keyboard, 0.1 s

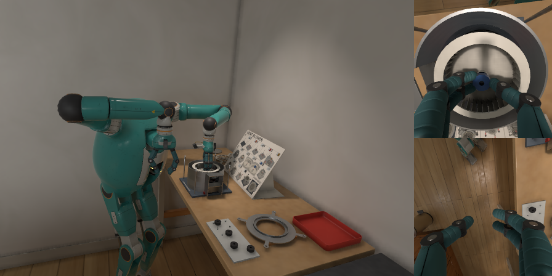R -141 389 938, 0 100 0, 97 0 26, 31, tips 0 -24 145, 12 24 146, -12 23 146. L 33 499 1290, -1 100 0, -23 0 97, 19, tips 0 18 145, 12 -18 146, -12 -18 146. Base. Camera 615, 2 25 97, 100 -8 0

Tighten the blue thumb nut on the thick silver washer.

L> a1 f1 e2 x14 thumb 0 12 7 index 0 -10 5 middle 0 -10 5
